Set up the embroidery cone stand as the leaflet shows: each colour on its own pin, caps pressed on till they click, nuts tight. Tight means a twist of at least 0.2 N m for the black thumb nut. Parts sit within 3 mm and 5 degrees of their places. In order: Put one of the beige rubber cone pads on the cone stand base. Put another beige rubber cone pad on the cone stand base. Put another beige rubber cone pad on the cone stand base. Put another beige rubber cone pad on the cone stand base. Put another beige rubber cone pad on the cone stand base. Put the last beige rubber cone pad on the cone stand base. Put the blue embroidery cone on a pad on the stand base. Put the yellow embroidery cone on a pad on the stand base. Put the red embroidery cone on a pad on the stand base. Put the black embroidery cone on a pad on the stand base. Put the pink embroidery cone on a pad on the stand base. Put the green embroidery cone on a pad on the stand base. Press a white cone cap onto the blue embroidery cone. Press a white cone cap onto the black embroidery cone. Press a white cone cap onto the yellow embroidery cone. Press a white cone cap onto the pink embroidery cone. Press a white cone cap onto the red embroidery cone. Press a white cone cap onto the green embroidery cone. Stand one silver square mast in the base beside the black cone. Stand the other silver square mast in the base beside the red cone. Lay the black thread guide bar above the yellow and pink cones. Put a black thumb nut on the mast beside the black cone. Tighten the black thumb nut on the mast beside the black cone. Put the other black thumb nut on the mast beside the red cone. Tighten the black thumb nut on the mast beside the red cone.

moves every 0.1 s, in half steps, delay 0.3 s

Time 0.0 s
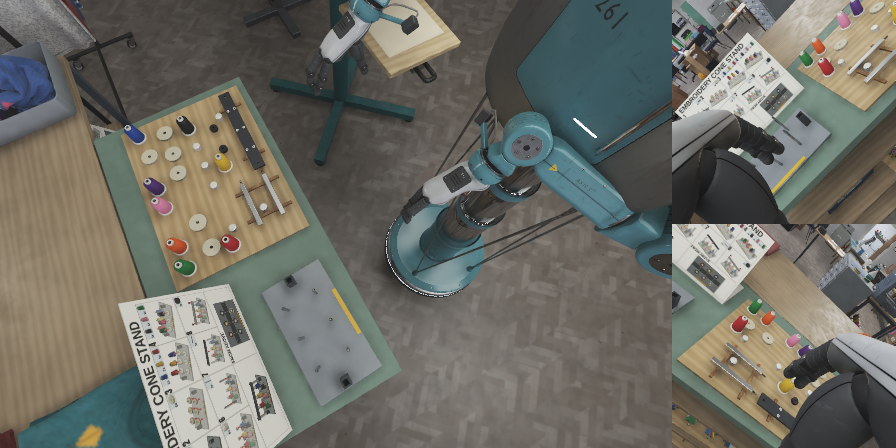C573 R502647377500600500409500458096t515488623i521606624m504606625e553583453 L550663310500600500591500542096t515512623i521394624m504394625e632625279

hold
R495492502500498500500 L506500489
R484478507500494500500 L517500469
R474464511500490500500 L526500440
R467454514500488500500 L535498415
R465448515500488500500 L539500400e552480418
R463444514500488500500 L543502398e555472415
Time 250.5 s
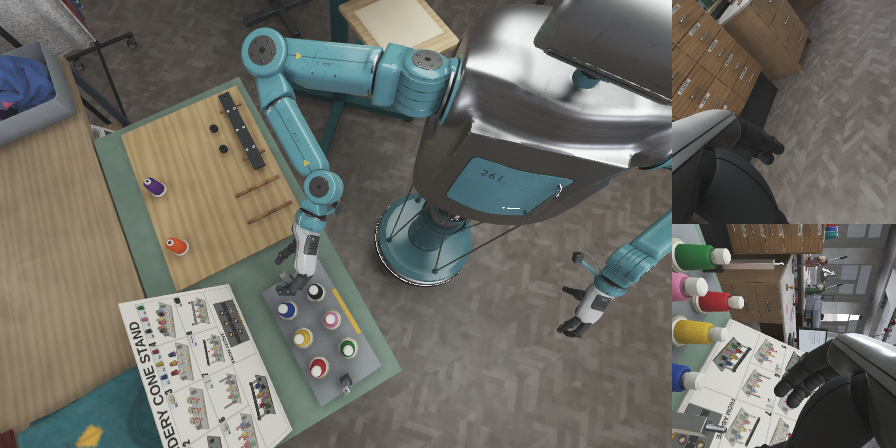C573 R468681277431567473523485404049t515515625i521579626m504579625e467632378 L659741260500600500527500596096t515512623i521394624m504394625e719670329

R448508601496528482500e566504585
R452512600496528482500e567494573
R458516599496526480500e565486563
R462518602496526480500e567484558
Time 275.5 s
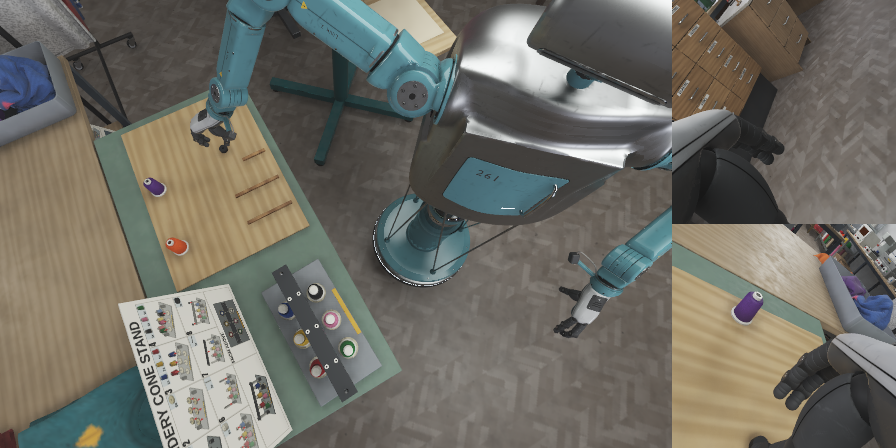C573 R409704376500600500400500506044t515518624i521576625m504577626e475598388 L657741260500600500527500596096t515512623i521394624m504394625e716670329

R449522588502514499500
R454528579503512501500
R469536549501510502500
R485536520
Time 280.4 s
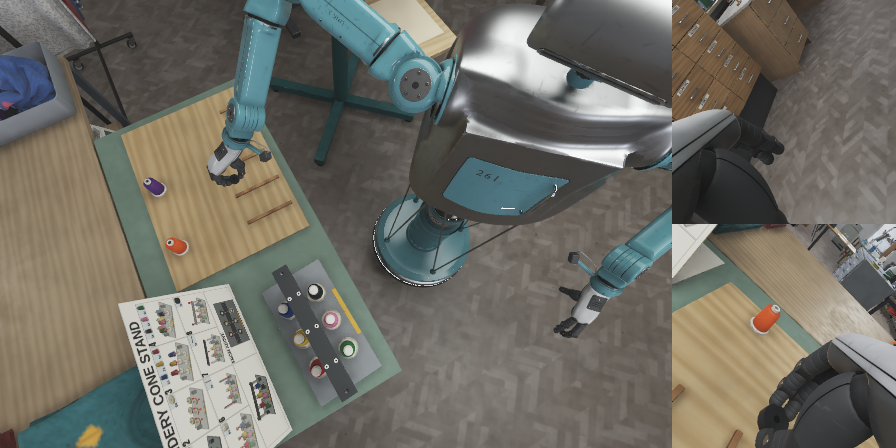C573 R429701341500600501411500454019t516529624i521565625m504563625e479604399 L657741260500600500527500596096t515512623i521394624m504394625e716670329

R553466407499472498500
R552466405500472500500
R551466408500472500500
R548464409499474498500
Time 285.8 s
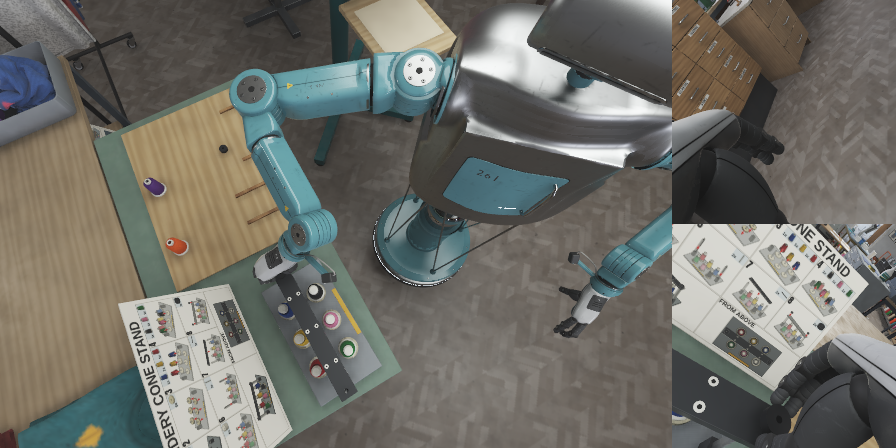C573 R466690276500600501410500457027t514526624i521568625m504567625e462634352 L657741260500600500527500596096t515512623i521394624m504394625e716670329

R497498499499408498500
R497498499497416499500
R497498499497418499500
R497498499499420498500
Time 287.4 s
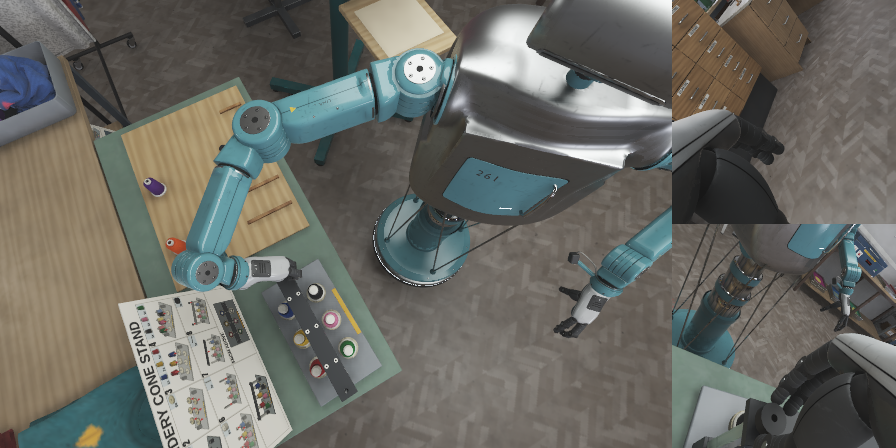C573 R466689276501600499598500521029t515525624i521569625m504569625e465635335 L657741260500600500527500596096t515512623i521394624m504394625e716670329

R498500501501396502500e515466465
R498498501503438501500
R500500500501478502500
hold
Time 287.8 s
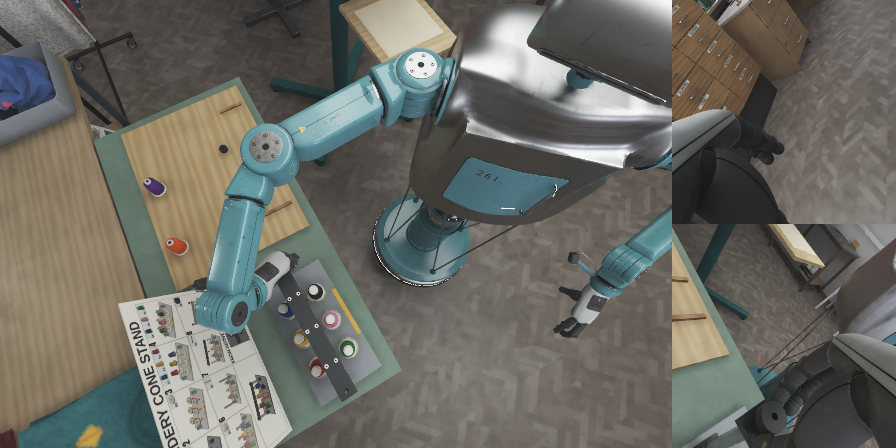C573 R466690276501600499559500581029t515525624i521569625m504569625e471632320 L657741260500600500527500596096t515512623i521394624m504394625e716670329

hold
R498500501500504500500t500503500i500497500m500497500
R497500503500510500500t500508500i500492500m500491500
R497500503500518500500t500511500i500489500m500488500
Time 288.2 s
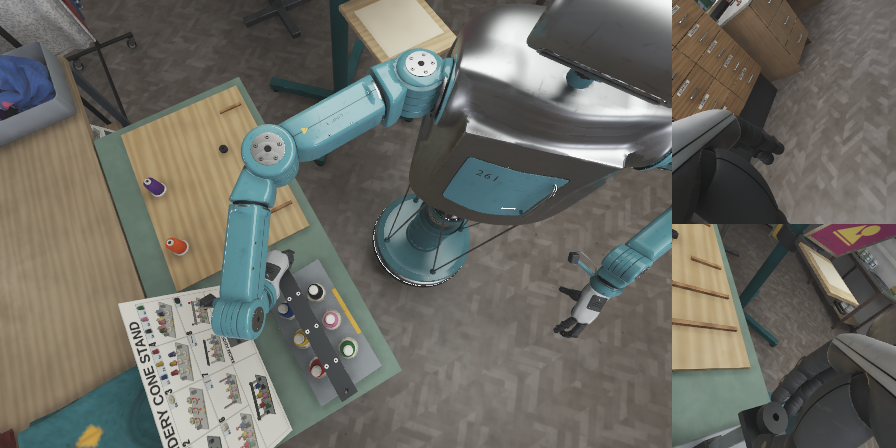C573 R466690276500600500534500594029t515525624i521569625m504569625e472630319 L657741260500600500527500596096t515512623i521394624m504394625e716670329

R498500501500524500500t500502499i500499499m500500499
R500502500501532502500t502508497i500497498m500502498
R500504500500542500500t503515495i500494497m500500498e496500511
R498502501500566500500i499492498m500497499
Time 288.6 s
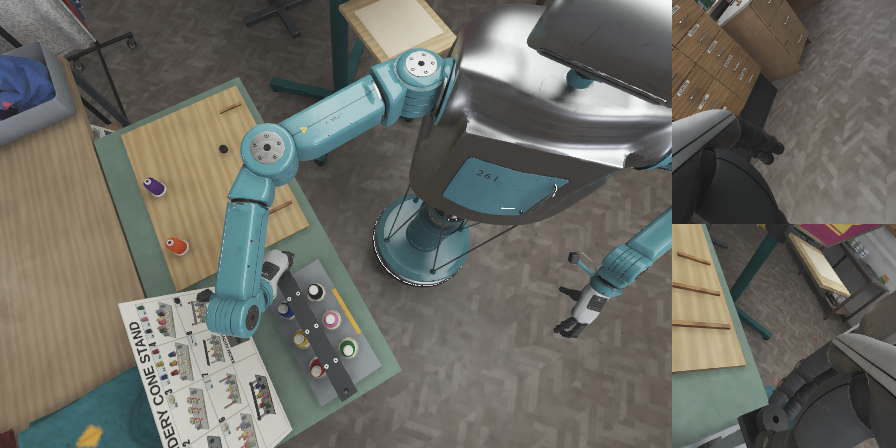C573 R466689277500600500543500590021t514528625i521564626m504562626e471630319 L657741260500600500527500596096t515512623i521394624m504394625e716670329

R499500503500592500500t502508498i499493498
R501500502500604500500
R501500502500608500500t502509498i500492498e468498577
R501500502498608501500t502512497i500492498
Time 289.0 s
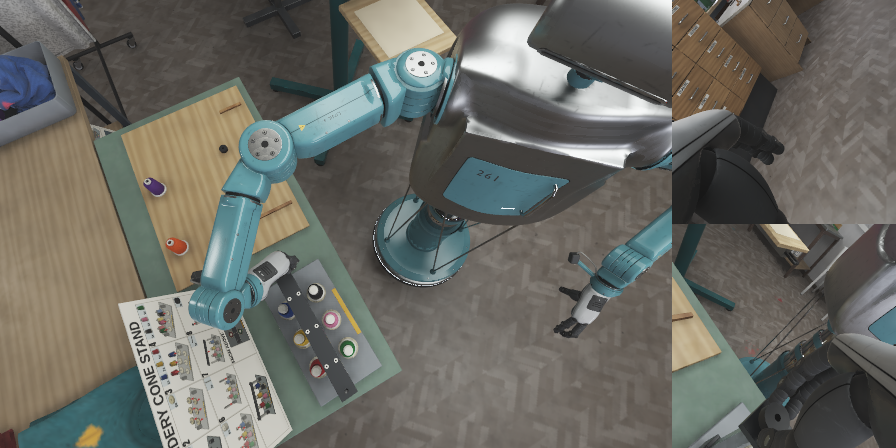C573 R465690276500600500568500573020t515530623i521566625m504565625e470630321 L657741260500600500527500596096t515512623i521394624m504394625e716670329

R500500500497608499500t503514497i499491498m501497499
R500500500497608499500
R502500499499608498500t503514496i499490497m500496499
R503500501498608501500
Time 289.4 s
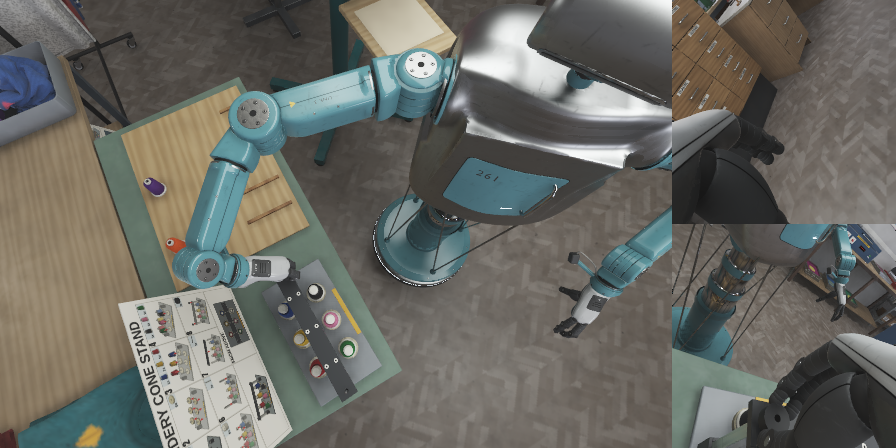C573 R466690277499600501600501494020t514530624i522565625m504564625e464631337 L657741260500600500527500596096t515512623i521394624m504394625e716670329

R503502501498606501500
R502502499497598499500
R502502499497588499500
R502502499500584500500
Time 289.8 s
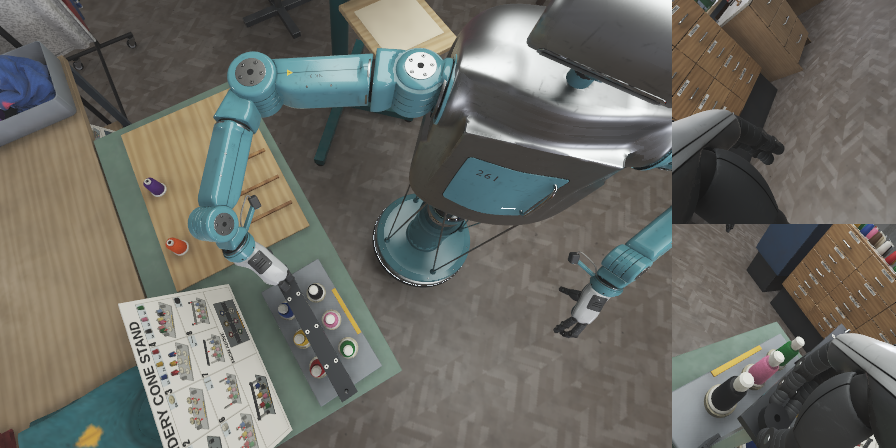C573 R466690277499600501566502425019t515530624i521565625m504564625e462630358 L657741260500600500527500596096t515512623i521394624m504394625e716670329

R502502499500582500500
R502502499498580501500
R500502500500582500500
R499502498500588500500
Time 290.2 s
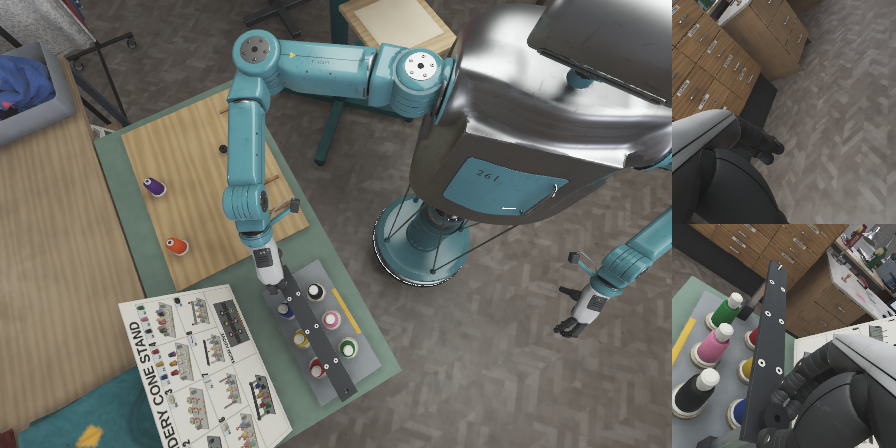C573 R466690277499600501515501401019t515530624i521565625m504564625e463629370 L657741260500600500527500596096t515512623i521394624m504394625e716670329

R498502496498594501500
R498500496498600501500e490502432
R499500498500606500500
R497500499501610502500
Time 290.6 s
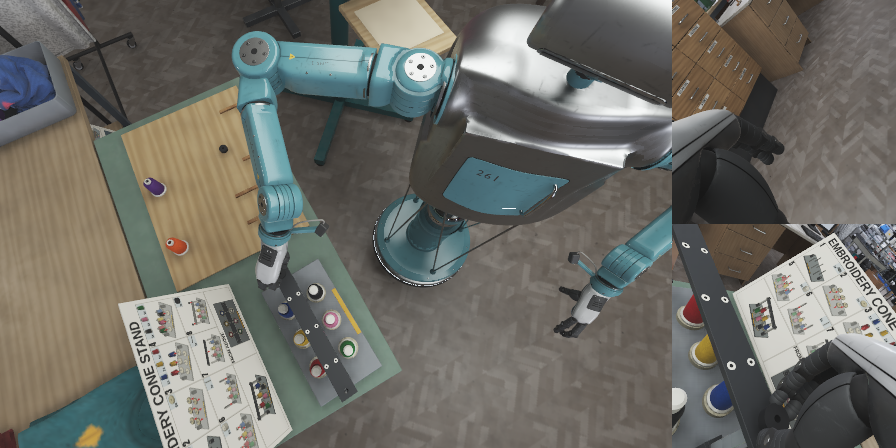C573 R466690277500600501449501414019t515530624i521565625m504564625e463629370 L657741260500600500527500596096t515512623i521394624m504394625e716670329

R497500499503610501500
R497500499503610501500e514502393
R498500501503610501500
R500500500503610501500e523504413
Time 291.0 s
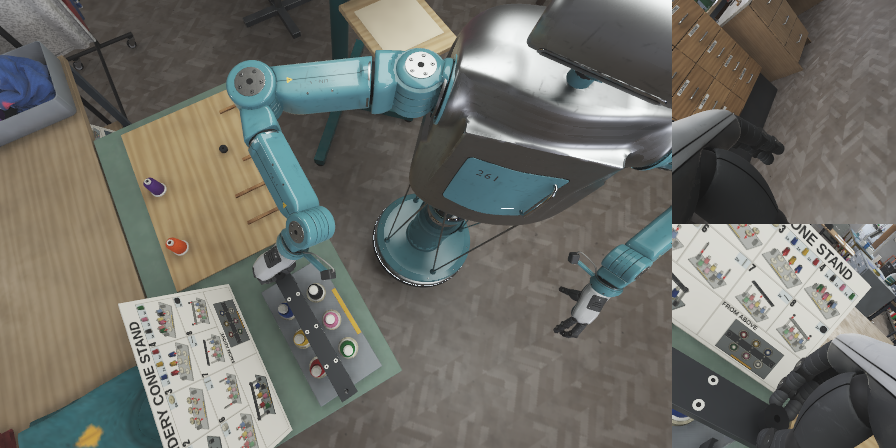C573 R466690276500600499404500473019t515530624i521565625m504564625e462630353 L657741260500600500527500596096t515512623i521394624m504394625e716670329

R500502500503608501500e526490421
R500502500502608499500e527472427
R499500503502594499500e523464444
R500500500502554499500
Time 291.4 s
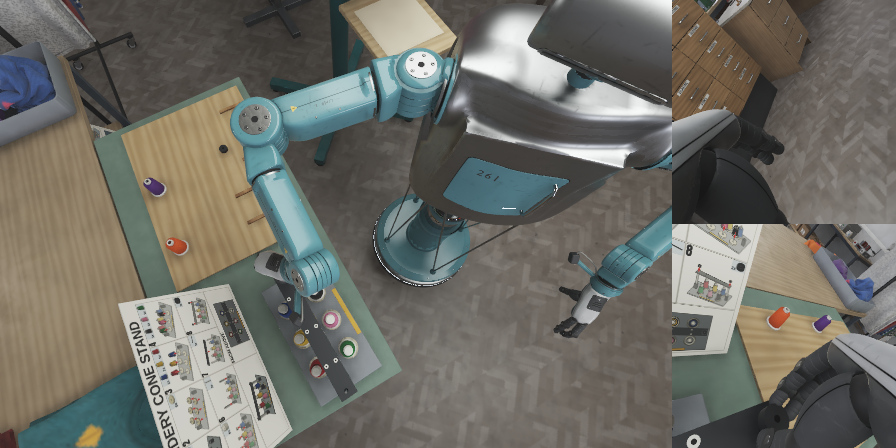C573 R466690276500600499413500550019t515530624i521565625m504564625e465631334 L657741260500600500527500596096t515512623i521394624m504394625e716670329

R500500500
hold
hold
R500500500500496500500t502509498i500494499m500498500
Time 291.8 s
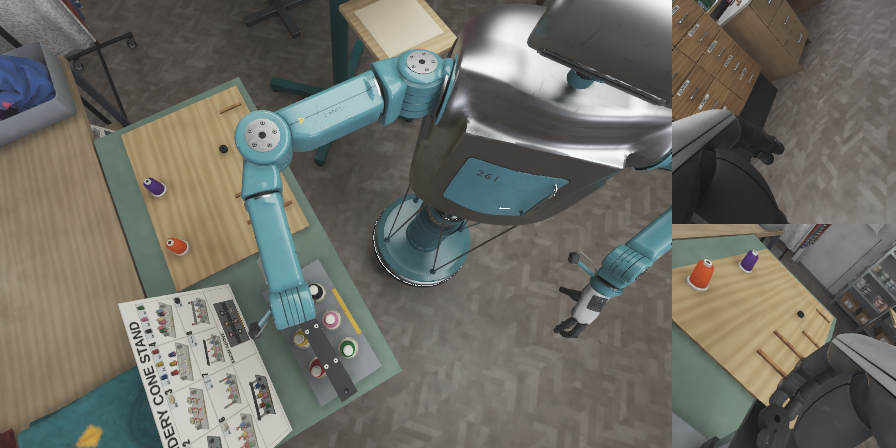C573 R466690276500600500450500587019t515530624i521565625m504564625e469626323 L657741260500600500527500596096t515512623i521394624m504394625e716670329

R500500500500490500500t500501500i500499500m500499500e500490500
R500500500500478500500t500499500i500501500m500501500e499482503
R500500500500464500500t500499500i500501500m500502500
R500500500500434500500t500498500i500502500m500503500
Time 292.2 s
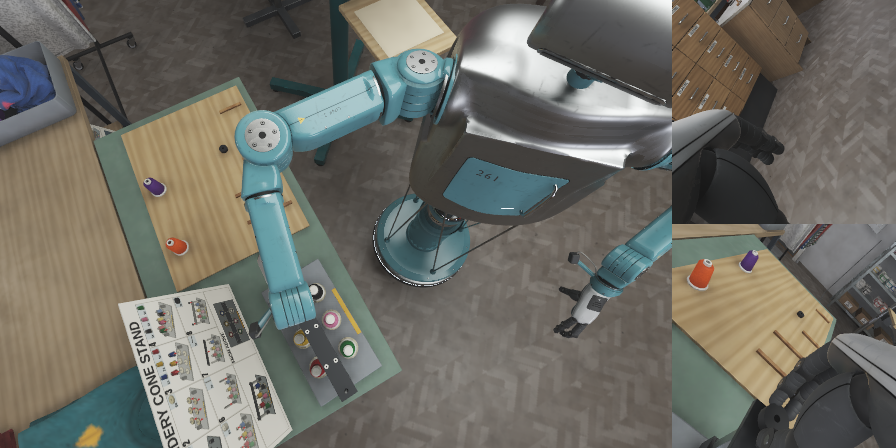C573 R466690276500600500449500586020t515530624i521566625m504564625e469626323 L657741260500600500527500596096t515512623i521394624m504394625e716670329

R500500500500406500500t500498500i500502500m500503500e480488550
R501500502500392500500t499498500
R503500501500390500500i500500499
R501502502500392500500i500499500
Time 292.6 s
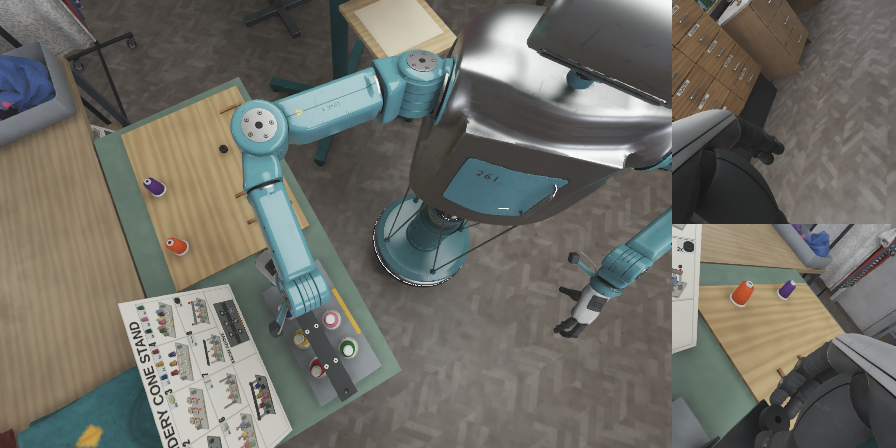C573 R466690276500600500421500561025t515527624i521567625m503566625e468623326 L657741260500600500527500596096t515512623i521394624m504394625e716670329

R500500500500392500500t500499500m500501500
R500500500499390498500i500501501
R501498502499390498500i500501500
R501498502499392498500t501499500
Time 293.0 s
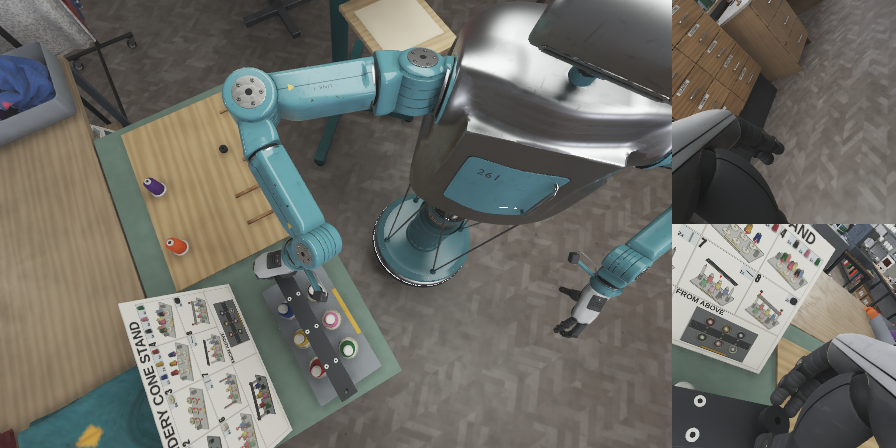C573 R466690276500600500400500496027t514526624i521568625m503568625e463623342 L657741260500600500527500596096t515512623i521394624m504394625e716669329

R498500501500396500500i500501500
R498502501499404498500m501501500
R496500502499412498500e505514533
R496498500499418498500
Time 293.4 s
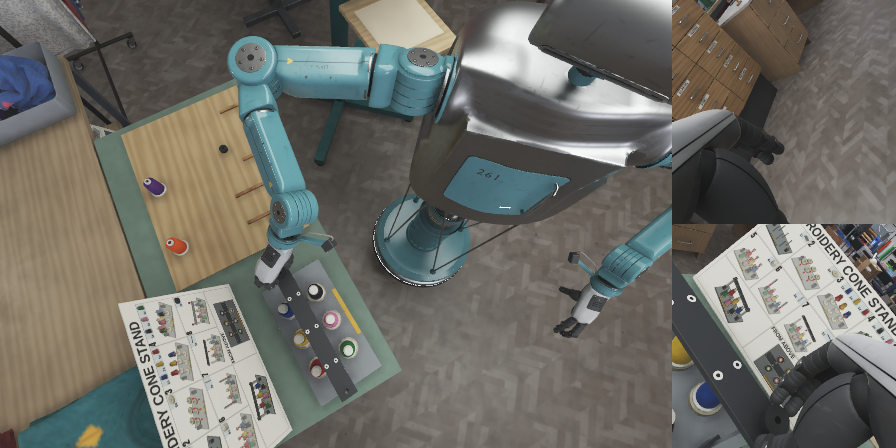C573 R466690277500600501441501419029t515525624i521569625m503569625e462627364 L657741260500600500527500596096t515512623i521394624m504394625e716669329

R497498499499420498500
R497500499499420498500
R498500501500416500500
R500500500500410500500e491486445
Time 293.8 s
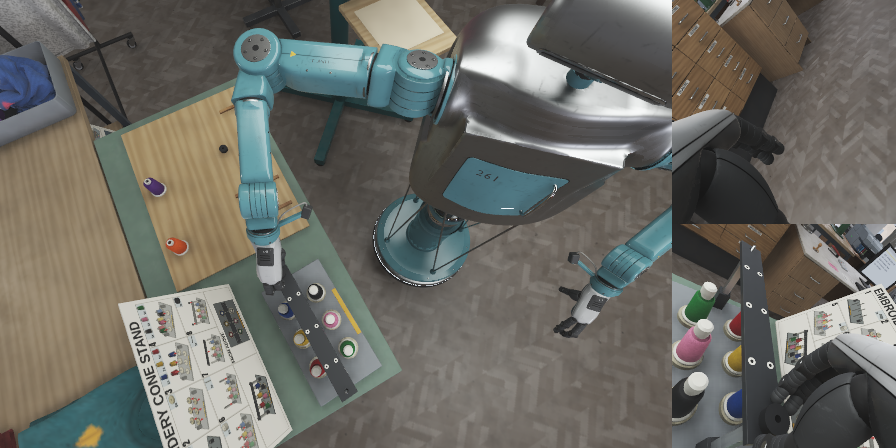C573 R466690277499600501501501400030t515524624i521569625m504570625e463630372 L657741260500600500527500596096t515512623i521394624m504394625e716670329

R500500500499406498500
R499498498499400498500e496482412
R500500500500394500500
R501498497500390500500
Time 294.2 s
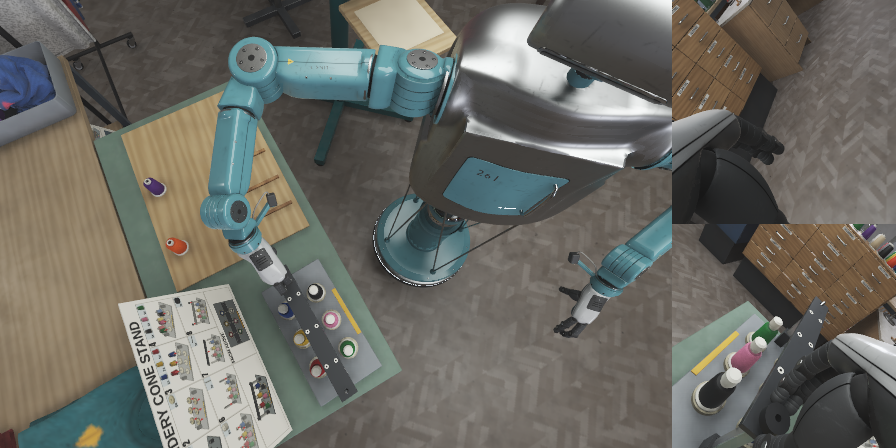C573 R466690277499600501559501419030t515524624i521569625m504570625e462628365 L657741260500600500527500596096t515512623i521394624m504394625e716670329

R502500499502388499500e522492386
R500500500501388502500
R499498498501388502500
R500502500503390501500e536500417
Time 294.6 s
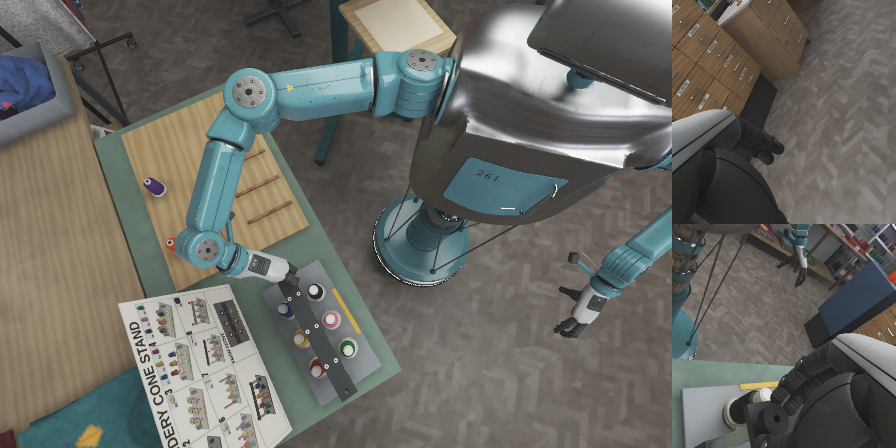C573 R466690277500600500599500484030t515524624i521569625m504570625e463626345 L657741260500600500527500596096t515512623i521394624m504394625e716670329

R500502500503390501500
R497500499502388504500e527490451
R497502499502398504500
R497500499501438502500
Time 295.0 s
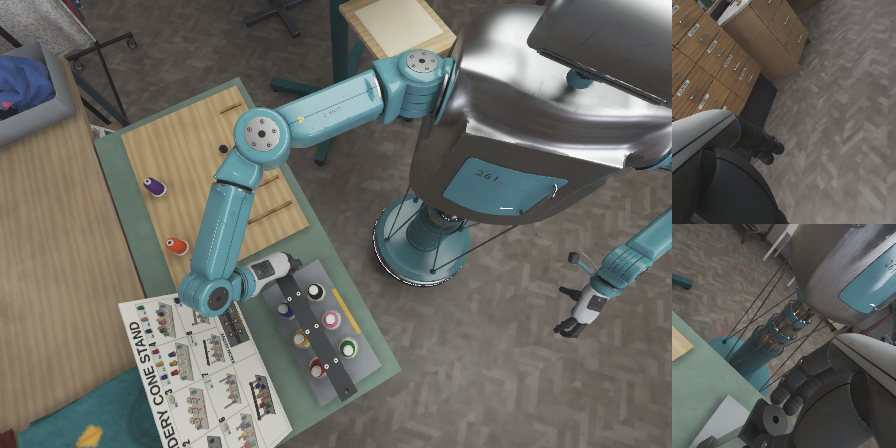C573 R466690277501600500580500560030t515524624i521569625m504570625e469625324 L657741260500600500527500596096t515512623i521394624m504394625e716670329

hold
R500500500
hold
Rt500503500i500496500m500497500
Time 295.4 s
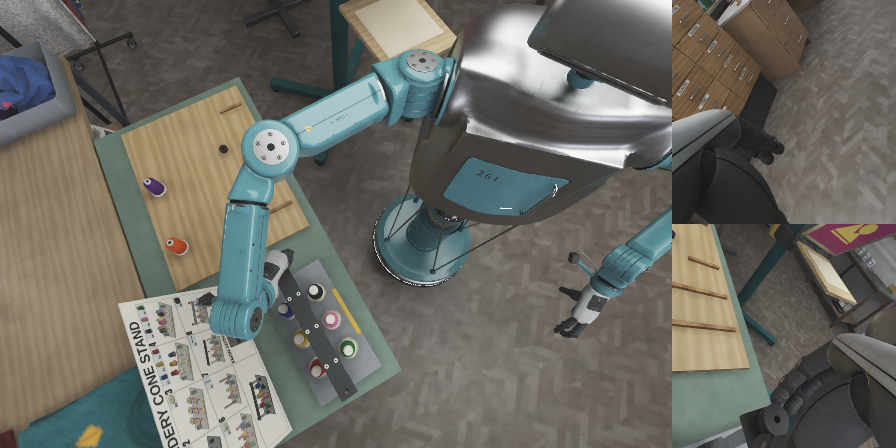C573 R465690277500600500535500594030t515524624i521569625m504570625e472624317 L657741260500600500527500596096t515512623i521394624m504394625e716670329

R500500500500504500500t500509500i500491500m500491500
R499500503500508500500t500509500i500491500m500491500
R499500503500518500500t500504499i500497499m500499499
R501500502500526500500t501509497i499495498m500501499e498498505
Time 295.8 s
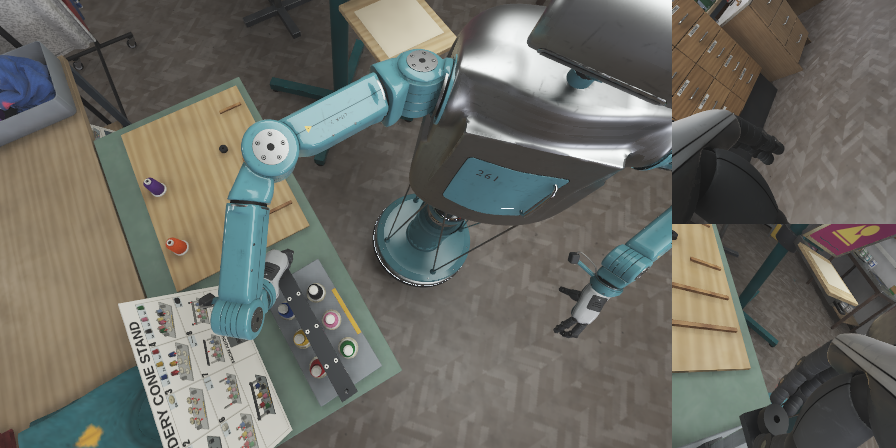C573 R466690277500600500535500594027t515526624i521567626m504568625e473624317 L657741260500600500527500596096t515512623i521394624m504394625e716670329

R500502500500532500500t502511496i499495497m500500498
R500502500500542500500t502510497i499494498m500497499
R501502502500570500500t502509498i500493498
R501502502498594501500t502511498i500492498e475504544
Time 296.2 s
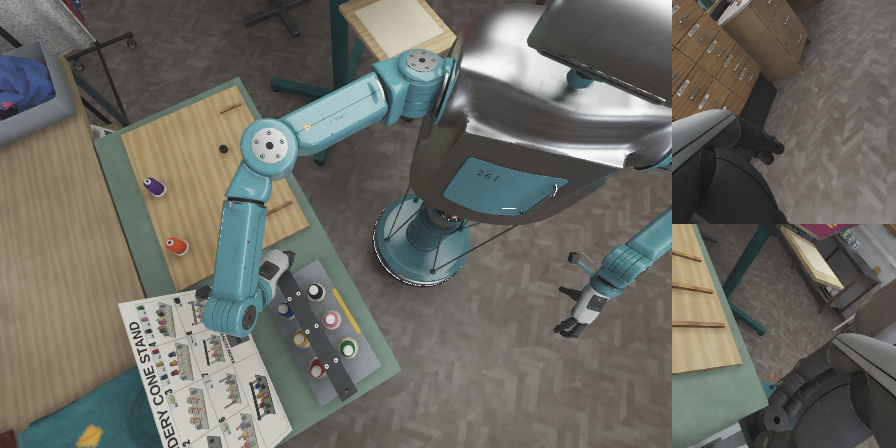C573 R466690277500600500548500588021t514529624i521565626m504565625e472624318 L657741260500600500527500596096t515512623i521394624m504394625e716670329

R501502502500604500500i499491498m500497499
R500500500500608500500t502513497i499491498m500496499
R500502500500608500500t503515496i499490497e469500594
R500502500497608499500t503516496i499489497
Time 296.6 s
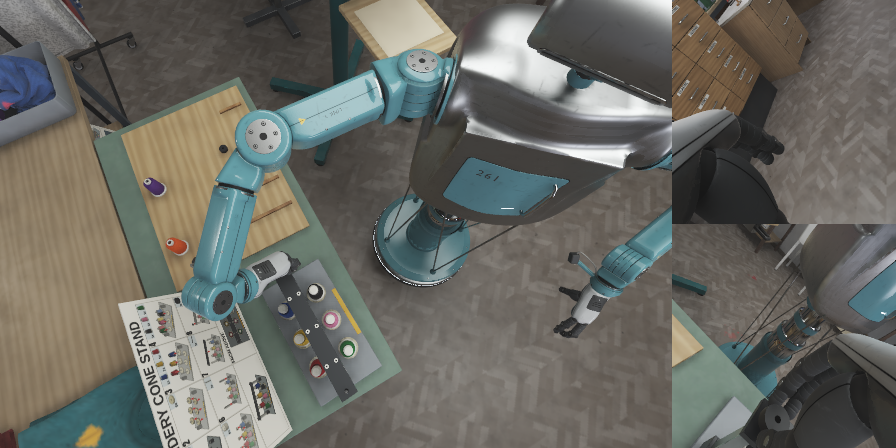C573 R466690277499600500582500558020t515529624i522565625m504565625e469625323 L657741260500600500527500596096t515512623i521394624m504394625e716670329

R501502502497608499500
R501502502498608501500
R500502500500606500500
R500504500500602500500
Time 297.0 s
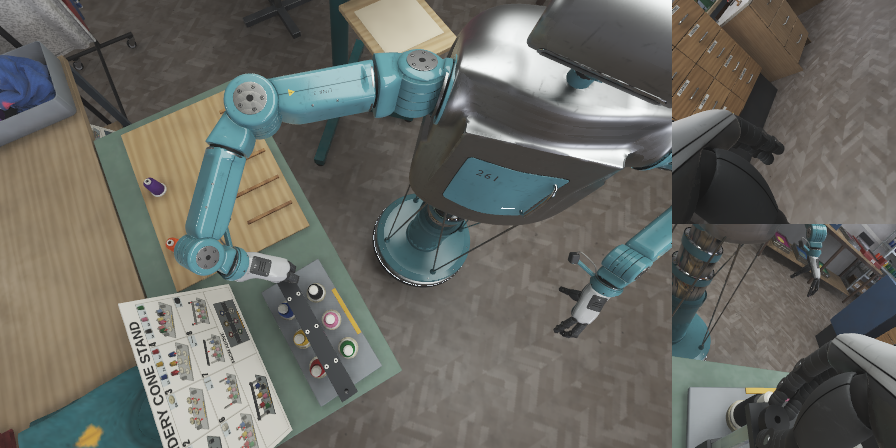C573 R466690277499600501596501473020t515530624i521564625m504564625e463625341 L657741260500600500527500596096t515512623i521394624m504394625e716670329

R500504500498594501500
R500504500498588501500
R500504500498582501500
R502504499498580501500
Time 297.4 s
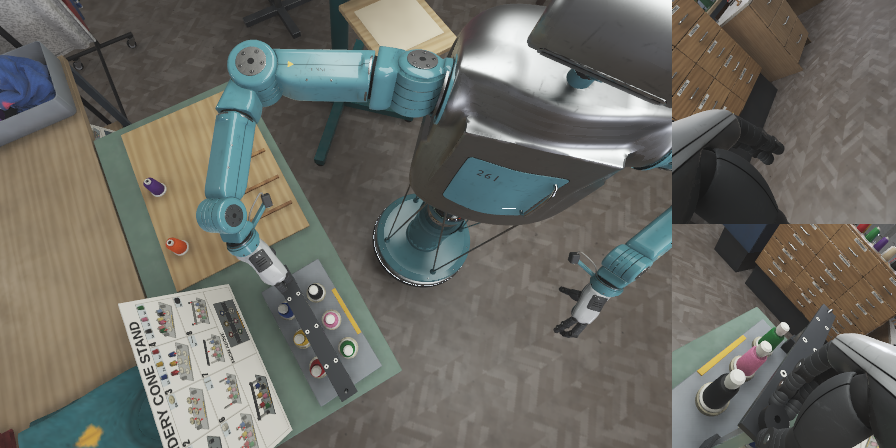C573 R466690277499600502551502414020t515530624i521565626m504564625e462628362 L657741260500600500527500596096t515512623i521394624m504394625e716670329

R502504499500580500500
R500504500501584502500
R499502498501588502500
R499502498499592503500
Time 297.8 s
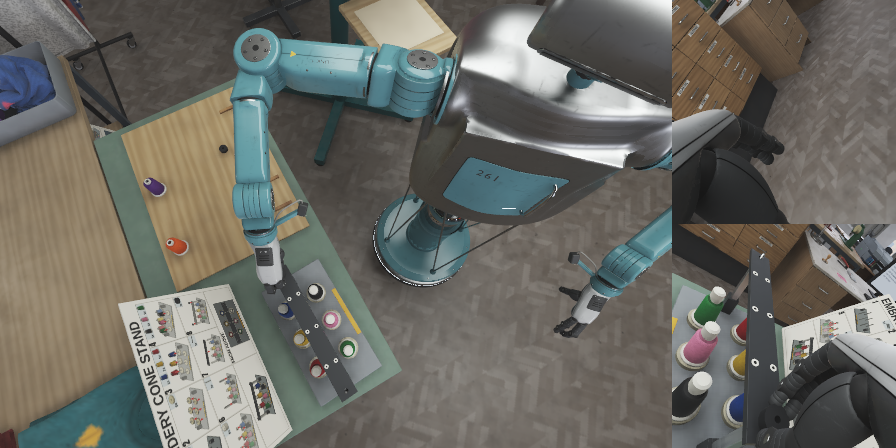C573 R466690277500600501494501400020t515530624i521565626m504564625e463630372 L657741260500600500527500596096t515512623i521394624m504394625e716670329

R499502498499600503500e489480426
R499502498501606502500
R497502499501608502500e501470388
R497502499503608501500
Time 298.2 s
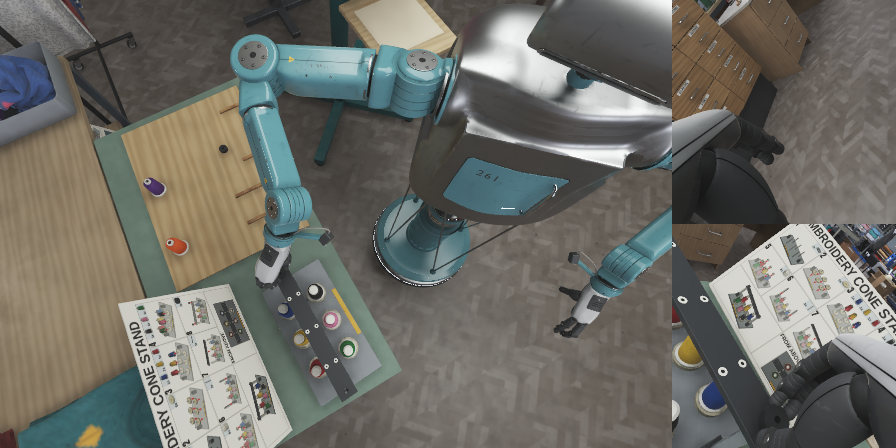C573 R466690277501600500434501425020t515530624i521565626m504564625e462629367 L657741260500600500527500596096t515512623i521394624m504394625e716670329

R496500500503608503500
R498500501503608503500e522490401
R498500501503608501500
R498500501503608501500
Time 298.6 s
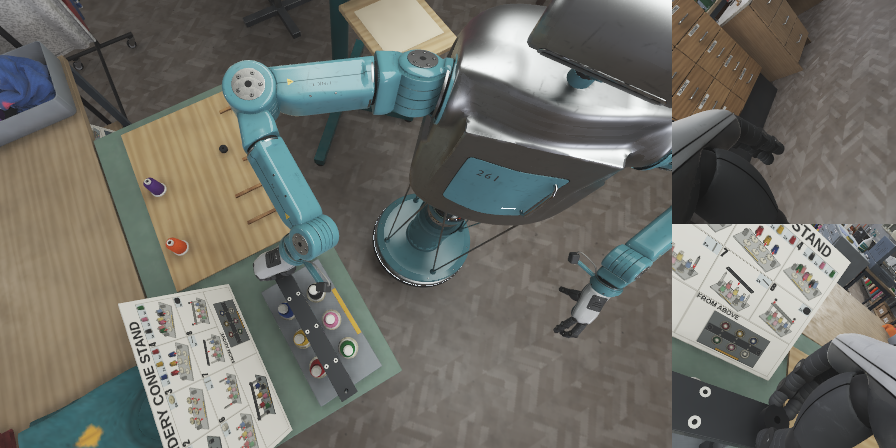C573 R466690276501600499400501493020t515530625i521565626m504564625e462624347 L657741260500600500527500596096t515512623i521394624m504394625e716670329

R501502502503608501500e527498436
R503502501501592502500e524488450
R500500500501552502500
hold
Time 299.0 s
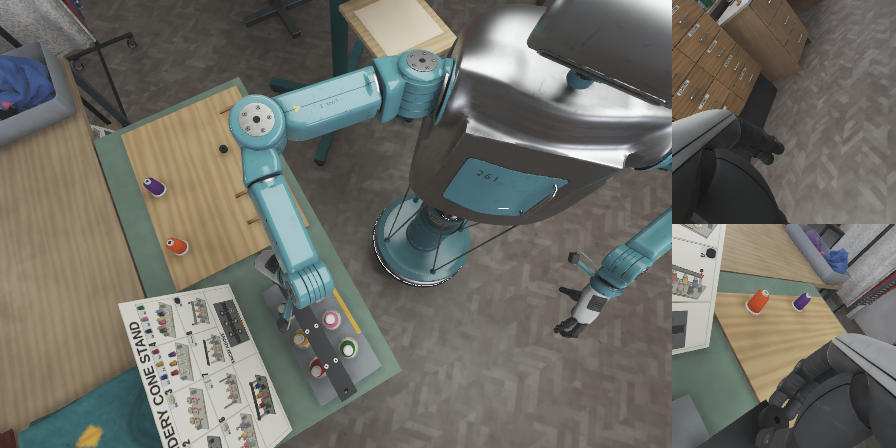C573 R466690276501600500419501558020t515530625i521565626m504564625e467624329 L657741260500600500527500596096t515512623i521394624m504394625e716670329

hold
R500500500500494500500t502513496i500490497m500497499
R500500500500490500500t501506499i500496499m500499500
R500500500500478500500t500499500i500501500m500501500
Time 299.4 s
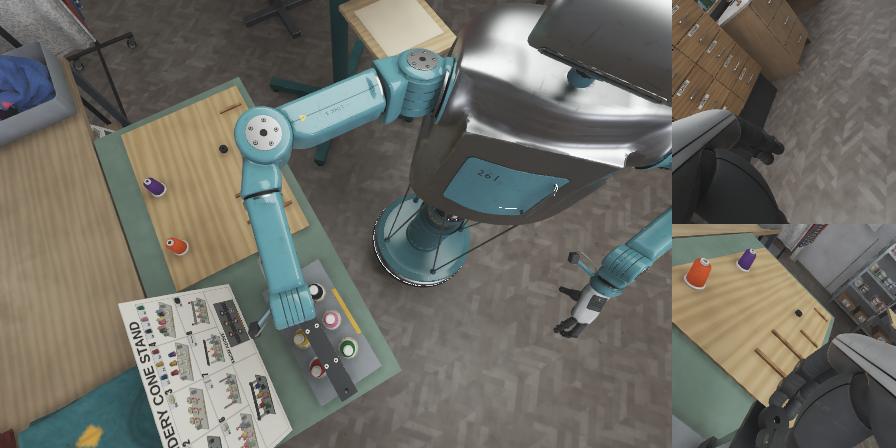C573 R466690277500600500450500587020t515530625i521565626m504564625e470622322 L657741260500600500527500596096t515512623i521394624m504394625e716669329

R499500498500464500500t500499500
R500500500500434500500t500498500i500502500m500502500
R500500500500406500500t499498500i500502500m500503500
R500500500500392500500t499496500i500504500m500504500e475492568 Le500502500
